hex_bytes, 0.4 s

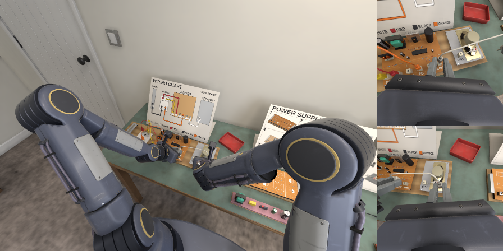R 86 614 377, 13 71 69, 98 0 -19, 11. L -53 651 450, 46 71 54, 76 0 -65, 16. Base. Camera 734, 0 72 69, 100 0 0

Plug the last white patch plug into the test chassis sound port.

7C98028537BC800848FFB7E380582B81C8087D3FFF800800800
